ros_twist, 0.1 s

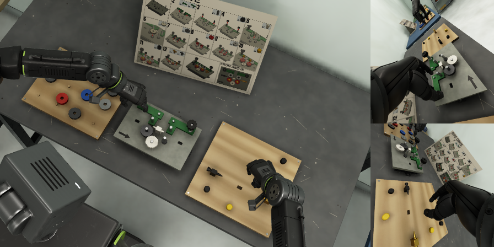R 449 -363 147, 0 0 -100, 71 70 0, 11, tips 13 23 104, 13 56 106, 5 36 63, -8 34 55, -18 33 50. L 487 43 123, 1 -3 -100, -20 98 -3, 31, tips 13 -9 105, 13 -70 105, 5 -36 62, -8 -34 55, -18 -33 50. Base. Camera 34 -251 1396, 35 10 -93, 46 -89 8

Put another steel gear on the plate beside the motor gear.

right_twist: {linear: {x: 0.000, y: 0.000, z: 0.000}, angular: {x: 0.00, y: 0.00, z: 0.00}}
right_gripper: {position: 0.011}
right_thumb: {thumb_x: 0.000, thumb_y: 0.000, thumb_z: 0.000}
right_index: {index_x: 0.000, index_y: 0.000, index_z: 0.000}
right_middle: {middle_x: 0.000, middle_y: 0.000, middle_z: 0.000}
right_ring: {ring_x: 0.000, ring_y: 0.000, ring_z: 0.000}
right_little: {little_x: 0.000, little_y: 0.000, little_z: 0.000}
left_twist: {linear: {x: 0.100, y: 0.204, z: -0.029}, angular: {x: 0.00, y: -0.01, z: 0.22}}
left_gripper: {position: 0.032}
left_thumb: {thumb_x: 0.000, thumb_y: 0.000, thumb_z: 0.000}
left_index: {index_x: 0.000, index_y: 0.000, index_z: 0.000}
left_middle: {middle_x: 0.000, middle_y: 0.000, middle_z: 0.000}
left_ring: {ring_x: 0.000, ring_y: 0.000, ring_z: 0.000}
left_little: {little_x: 0.000, little_y: 0.000, little_z: 0.000}
cmd_vel: {linear: {x: 0.000, y: 0.000}, angular: {z: 0.00}}
